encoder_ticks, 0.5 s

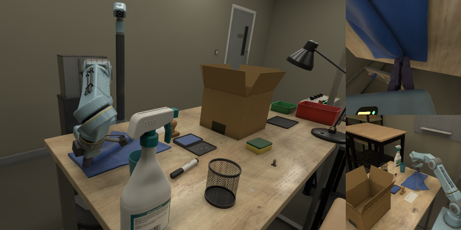R joints 26 51 1 55 -51 118 27, 575 -288 30, -42 1 -91, 91 -2 -42, 4. Torso joints 406. Base. Camera 1140 -496 379, -68 66 -31, 68 73 7
2349,2631,2063,2679,1468,3392,2357,4,406,0,0,2048

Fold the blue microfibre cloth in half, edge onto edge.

2346,2645,2058,2649,1458,3416,2340,0,406,0,0,2048
